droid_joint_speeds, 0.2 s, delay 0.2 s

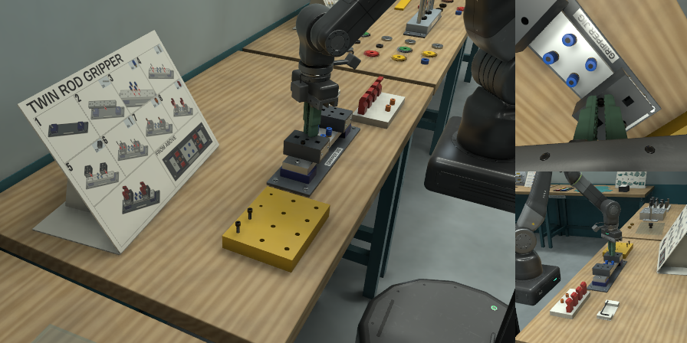R joints -42 33 102 0 45 167, 411 231 95, 0 0 -100, -82 57 0, 8. Torso joints 501. Base. Camera 53 1173 616, 39 -75 -53, -88 -47 1

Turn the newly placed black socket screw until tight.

[0.00, 0.00, 0.00, 0.00, 0.00, -0.08, 0.82, 0.000, 0.000, 0.000, 0.00]
